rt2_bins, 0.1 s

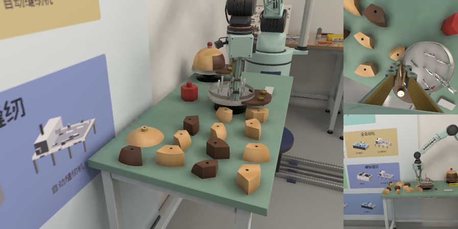R 861 -287 98, -3 0 -100, -100 -5 3, 4. Base. Camera 1923 -397 512, -90 -12 -43, -12 99 -2

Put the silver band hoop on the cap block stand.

0 128 128 125 128 128 128 255 128 128 128
